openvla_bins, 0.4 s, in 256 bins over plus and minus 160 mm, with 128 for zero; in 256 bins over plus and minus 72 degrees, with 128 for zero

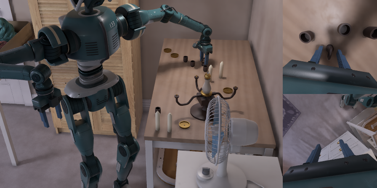R -355 104 1442, 10 86 49, 58 -45 68, 60. L 402 -213 2307, 4 84 54, -38 -49 79, 46. Base. Camera 1940, -3 -84 -54

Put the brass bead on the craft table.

128 128 128 128 128 128 140 128 126 126 128 128 128 121 128 128 128
